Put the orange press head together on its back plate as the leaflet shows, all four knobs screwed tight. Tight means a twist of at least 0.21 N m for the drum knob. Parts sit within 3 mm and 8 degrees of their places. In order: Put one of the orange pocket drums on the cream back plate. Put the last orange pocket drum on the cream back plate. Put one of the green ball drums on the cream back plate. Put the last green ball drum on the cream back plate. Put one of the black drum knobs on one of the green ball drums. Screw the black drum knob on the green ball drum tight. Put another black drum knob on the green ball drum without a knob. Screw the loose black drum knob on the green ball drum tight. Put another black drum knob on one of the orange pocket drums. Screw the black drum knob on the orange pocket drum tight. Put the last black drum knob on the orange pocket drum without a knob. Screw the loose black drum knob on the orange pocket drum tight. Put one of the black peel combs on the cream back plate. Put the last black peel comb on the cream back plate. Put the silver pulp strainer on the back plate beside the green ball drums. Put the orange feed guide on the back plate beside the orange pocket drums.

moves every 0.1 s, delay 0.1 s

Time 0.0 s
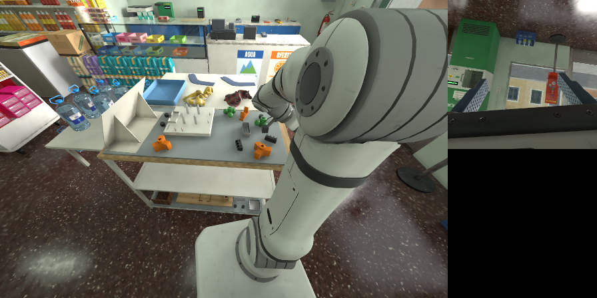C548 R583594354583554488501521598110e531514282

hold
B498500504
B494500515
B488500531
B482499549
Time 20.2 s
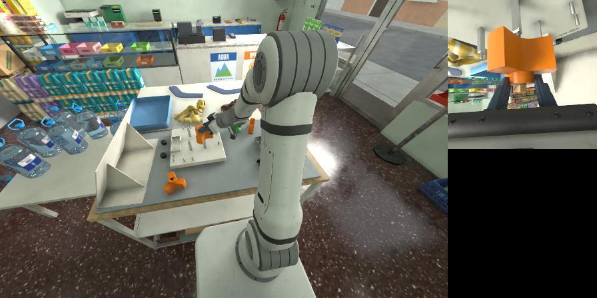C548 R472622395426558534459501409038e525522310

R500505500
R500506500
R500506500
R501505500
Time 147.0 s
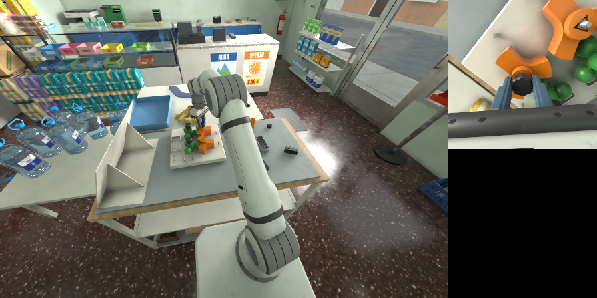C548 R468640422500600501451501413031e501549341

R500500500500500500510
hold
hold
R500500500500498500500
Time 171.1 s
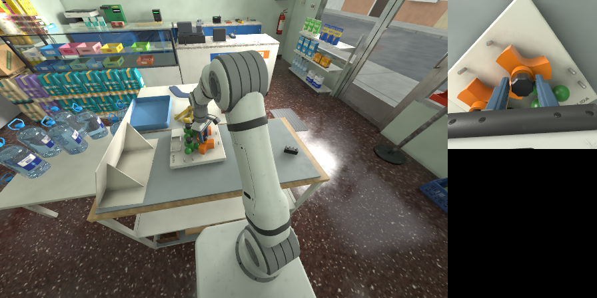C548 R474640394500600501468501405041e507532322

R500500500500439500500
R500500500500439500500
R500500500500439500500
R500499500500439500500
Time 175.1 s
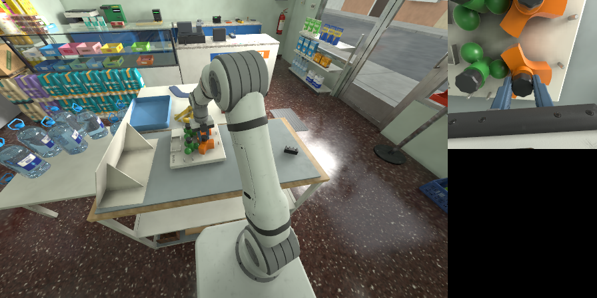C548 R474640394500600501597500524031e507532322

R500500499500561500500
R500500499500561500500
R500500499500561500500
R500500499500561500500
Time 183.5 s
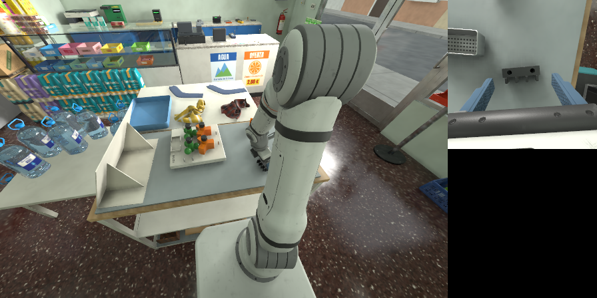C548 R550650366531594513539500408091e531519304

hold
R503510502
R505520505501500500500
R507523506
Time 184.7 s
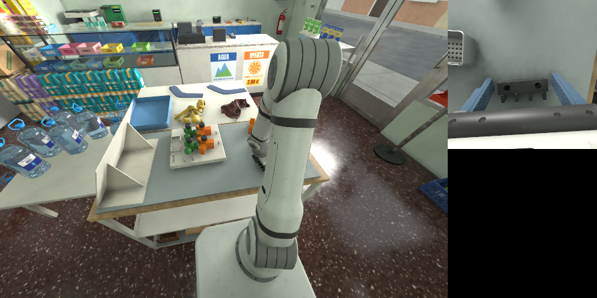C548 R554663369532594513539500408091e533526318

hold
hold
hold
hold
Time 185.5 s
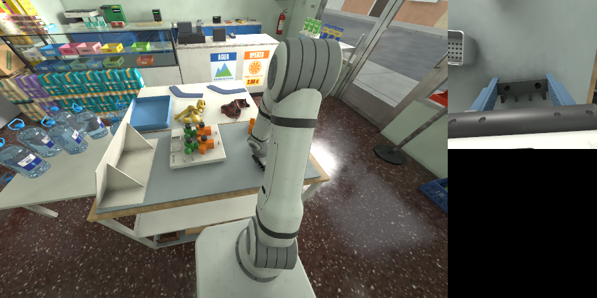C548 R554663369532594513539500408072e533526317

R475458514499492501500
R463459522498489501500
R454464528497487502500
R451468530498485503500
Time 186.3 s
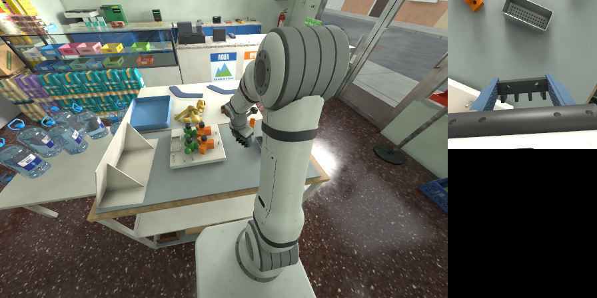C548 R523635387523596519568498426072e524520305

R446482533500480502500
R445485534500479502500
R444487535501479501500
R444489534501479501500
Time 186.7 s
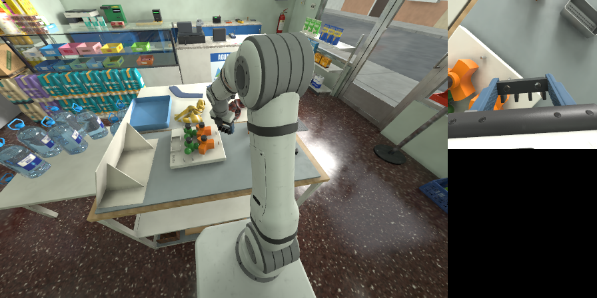C548 R500627401514596523586499449072e517524311

R443492534501479501500
R443494535502480501500
R444499535503481501500
R444504535503481500500
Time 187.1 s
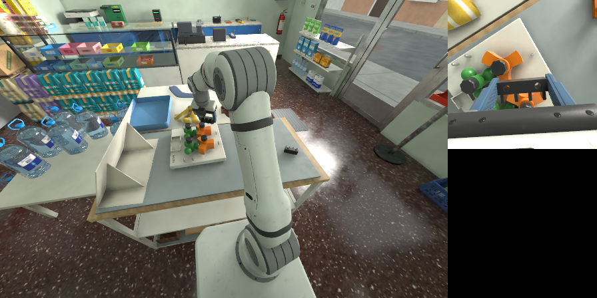C548 R476623416506596528597500477072e507531321

R445511534503482500500
R446518533503484500500
R453531529503486500500
R462541524503487500500
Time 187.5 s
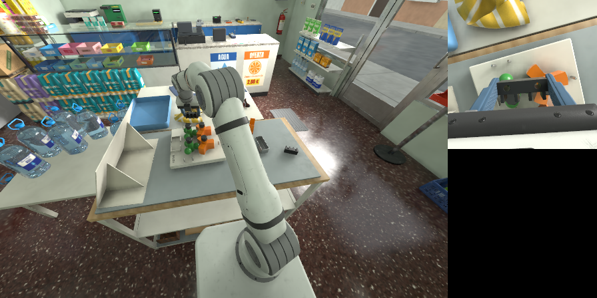C548 R452627430499595531600500503072e496544333

R476544516503490500500
R488538508503493500500
R497523503
hold
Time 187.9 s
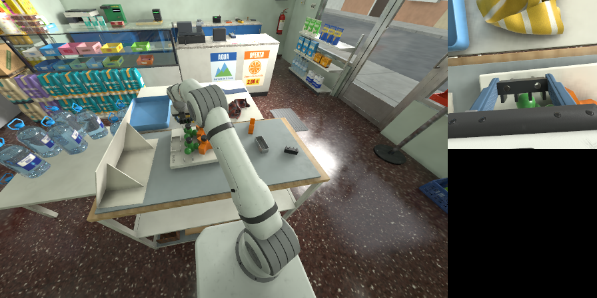C548 R441643437494594534598499518072e489557341

hold
hold
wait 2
R500501500
R500503500
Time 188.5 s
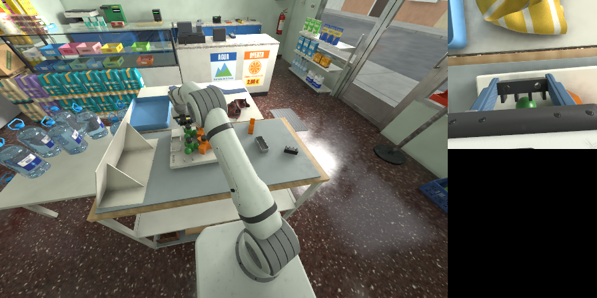C548 R441646437494594535598499519072e488558342

R500505500
R500506499
R500506499
R500506500
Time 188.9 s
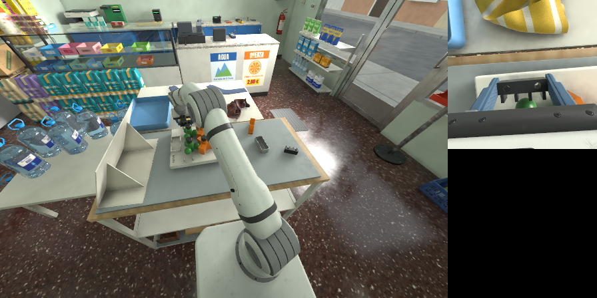C548 R441648437494594535598499519072e488559342

R500506500
R500505500
R500505500
R500505500
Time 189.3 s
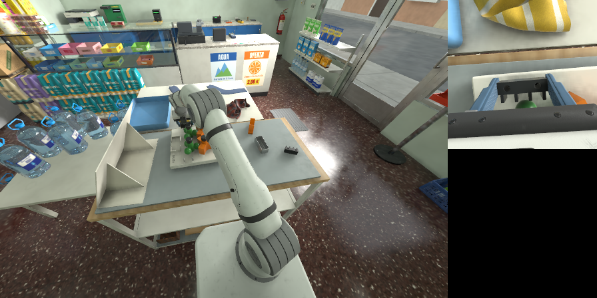C548 R441650437494594535598499519072e488560343

R500505500
R501505499
R501505499
R500506500
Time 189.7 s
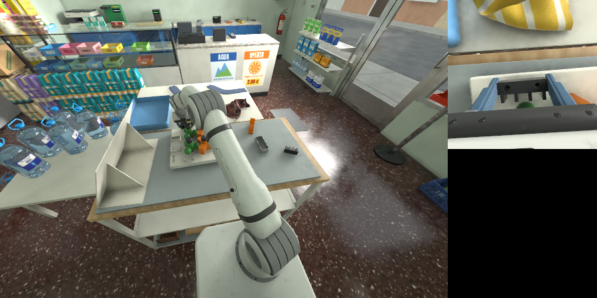C548 R441652438494594535598499519072e487561343

R500506500
R500505500
R500503499
hold
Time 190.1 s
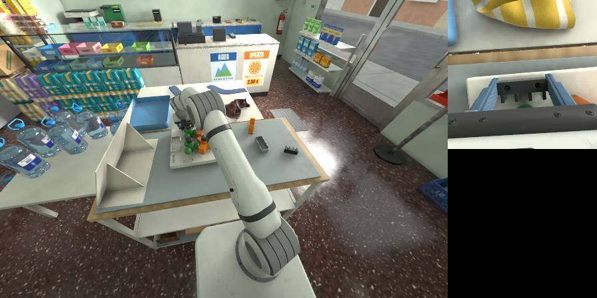C548 R441655438494594535598499519072e487562344

hold
hold
R500501500500500500514
R500501500500500500510
hold
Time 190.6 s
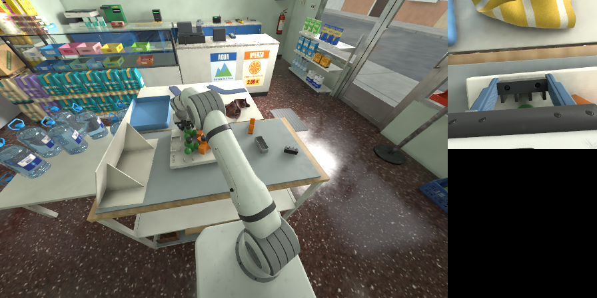C548 R441655438494593535598499519072e487562344

R500500500
hold
hold
hold
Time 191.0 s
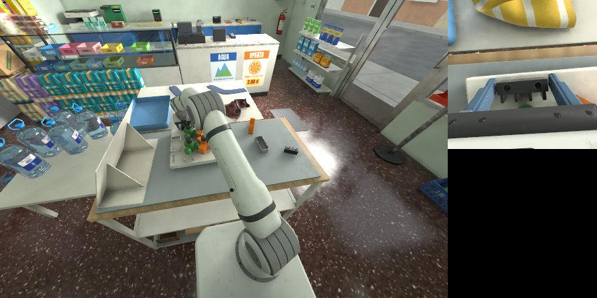C548 R441655438494594535598499519082e487562344

hold
R501482500
R503465499500500500510
R515452494500501500500
R530452488500503500500
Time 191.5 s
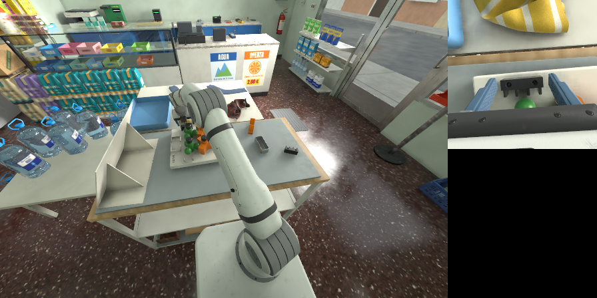C548 R442646437494593535598499519082e488559342

R544459483500504500500
R553469479499504500500
R559478478499504500500
R562484478499505500500
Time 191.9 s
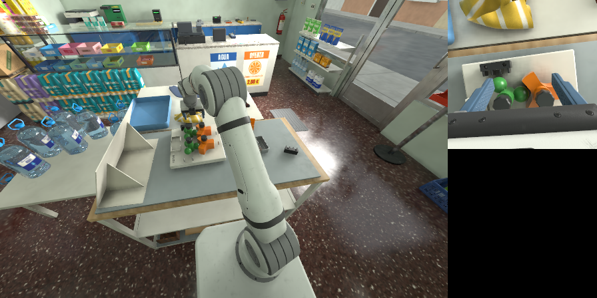C548 R461630430496594535599500513092e499542333

R562488477499505499500
R562491477499505499500
R563494477499506500500
R564496477499506500500
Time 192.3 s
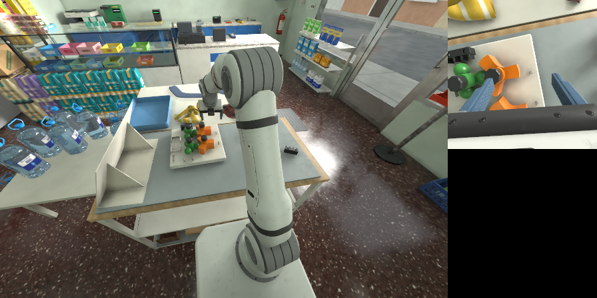C548 R487625420498594535600500506092e513530322

R564497477500506500500
R563499478500506500500
R563501478499506499500
R563503478499506499500
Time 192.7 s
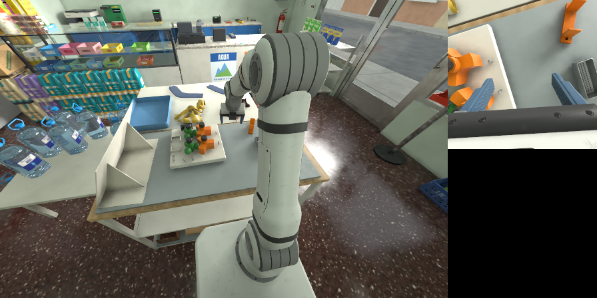C548 R514625410500594535600500498092e524523312

R563504478499507499500
R564505479500507500500
R564507480500506500500
R564509480500506500500
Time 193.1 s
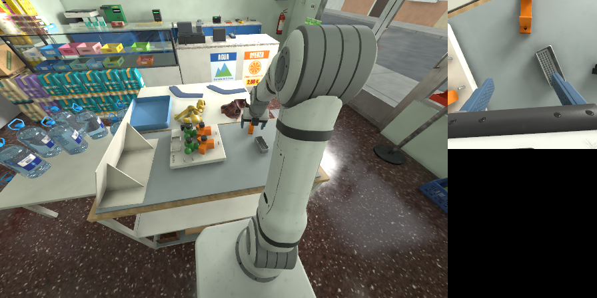C548 R541627401504594534599501488092e532520305

R563511480500506499500
R563513481500505499500
R562516482500505499500
R562520484500505500500
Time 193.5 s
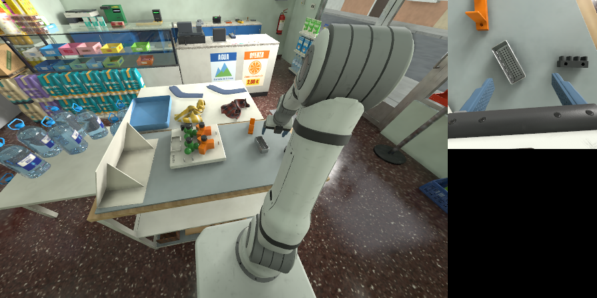C548 R568632392506594534598500481092e540519302

R560525487500504500500
R556530491500504499500
R543533496
R527532502500502499500
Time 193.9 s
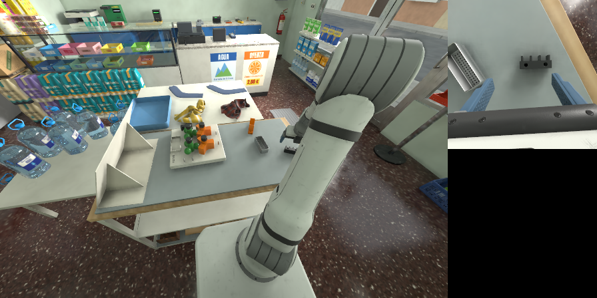C548 R592643387508594533597500475092e551523307

R513520503
R504508502
R500500500
hold
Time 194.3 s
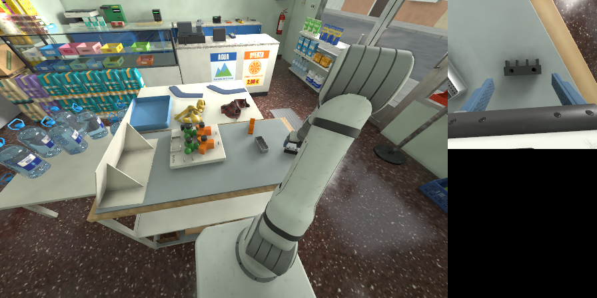C548 R597650388509594533597500474092e557528313

hold
hold
R502510504500502500500
R503520509500503500500
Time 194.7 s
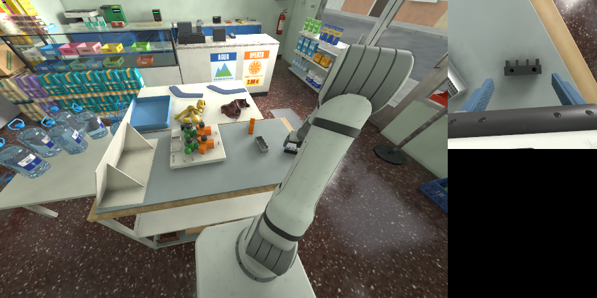C548 R597650388509594534596500474092e557528313

R503523510
R503520508500501499500
R502518506
R502518506
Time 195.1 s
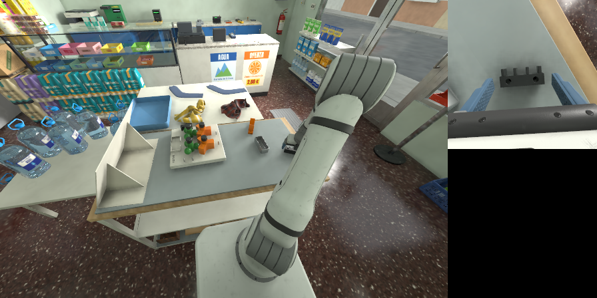C548 R598659392511594533596499471092e561532320

R502511504
hold
R500499500
hold
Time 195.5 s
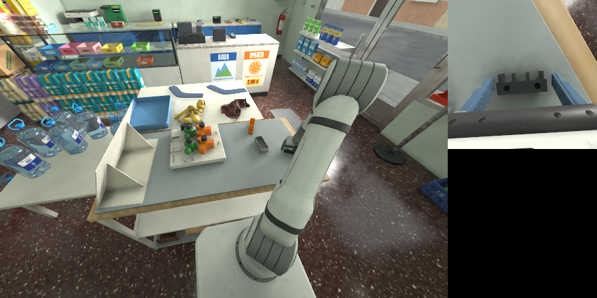C548 R599663393511594533596499471092e562535324

R500500500500500500466
hold
hold
hold
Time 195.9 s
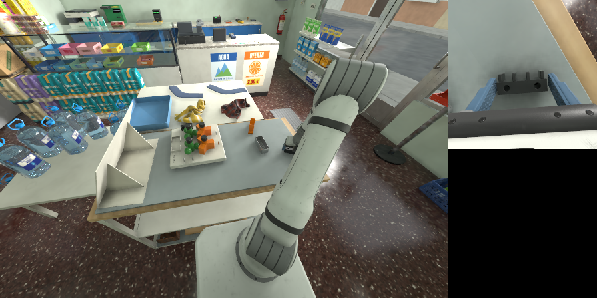C548 R599663393511594533596499471076e562535324

hold
hold
R499497500
R493483499500499500500
R484467498
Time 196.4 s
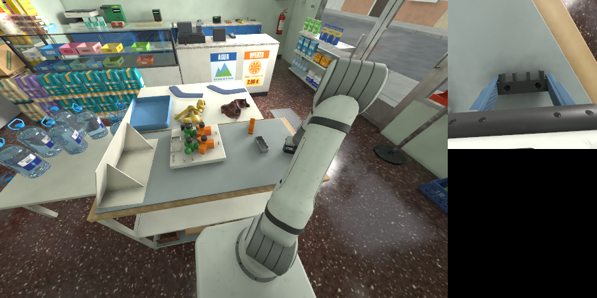C548 R598663393511594533596499471072e562535323

R466463495500497500500
R450468492499496501500
R441475491499495501500
R438480490499494500500
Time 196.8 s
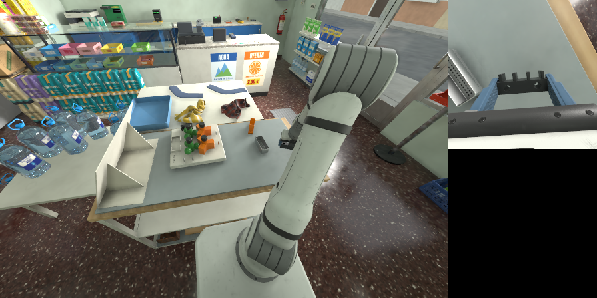C548 R585649391510594533597499474072e552526314

R436485490500494500500
R436487491500494501500
R435489490499493501500
R435490490499492501500
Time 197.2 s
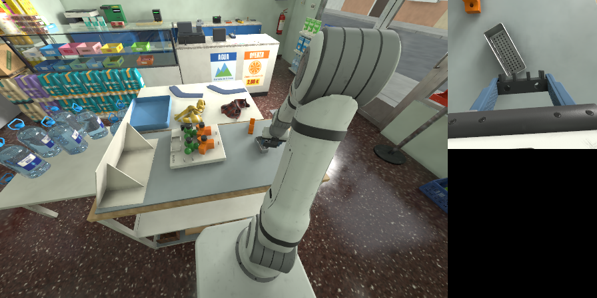C548 R559642387507594534598499482072e539520304

R434492490500492501500
R434493490500493501500
R434495490500493501500
R434496491500492501500
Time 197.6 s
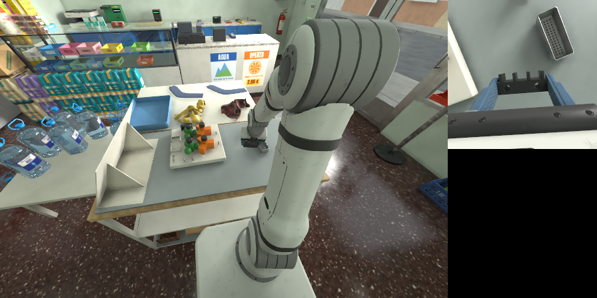C548 R531638383503594534600499493072e530517297

R434497491500492501500
R434498491500492501500
R434499490500493500500
R433501490500493500500
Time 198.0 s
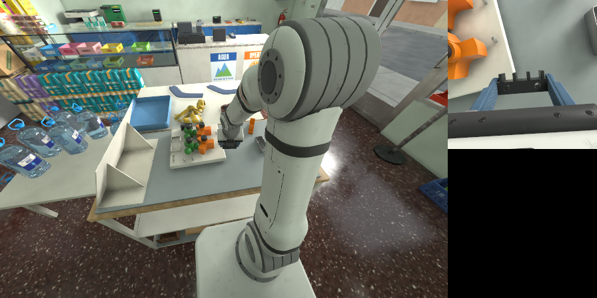C548 R504637379499594534600499504072e523517295

R433503490500493501500
R434505491500494501500
R435509491500495501500
R437513491500495501500
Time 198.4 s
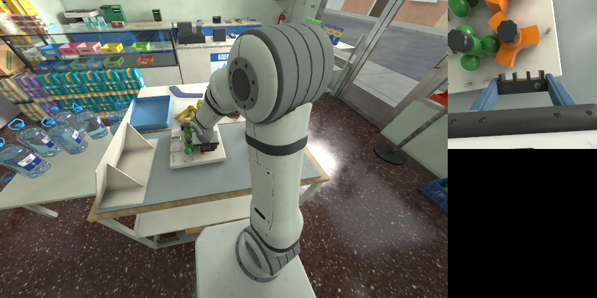C548 R476638375497594534599499513072e514519297

R449519493500496501500
R465521495500497501500
R482515497
R494506499
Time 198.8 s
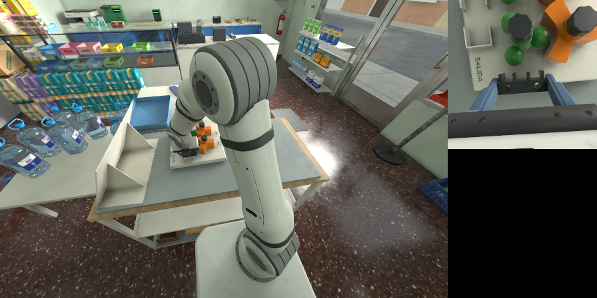C548 R455645372494594534598499518072e502524303

hold
hold
R500501500
R499503500500499500500
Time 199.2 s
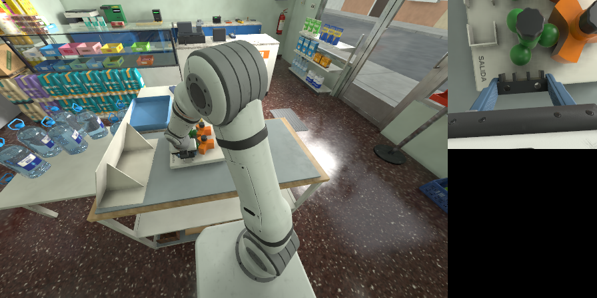C548 R453646372494594534598500519072e500524304

R499505500
R500506500
R500506500
R500506500
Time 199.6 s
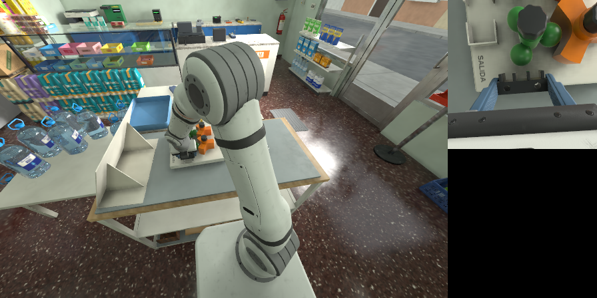C548 R453648372493594534598500519072e500525305

R500506500
R500506500
R500505500
R500505500
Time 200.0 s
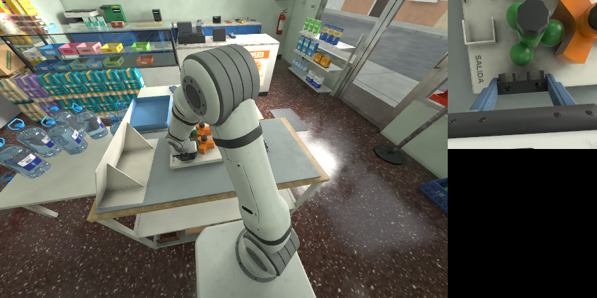C548 R453651372493594534598500519072e498526306

R500505499
R500506499
R500506500
R501506500
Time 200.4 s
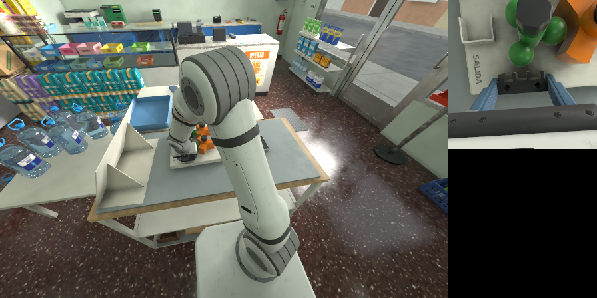C548 R453653372493594534598500519072e497527307

R501504500
R500502500
hold
hold
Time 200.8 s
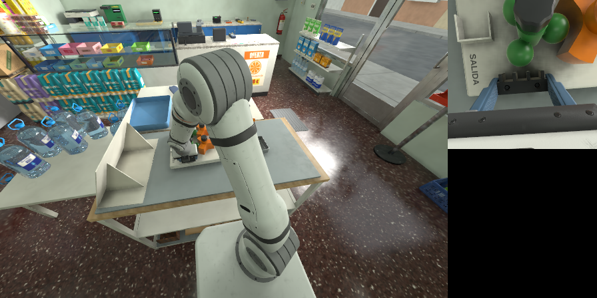C548 R453655372493594534598500519072e496528308

R500500500500500500514
R500500500500500500510
hold
hold
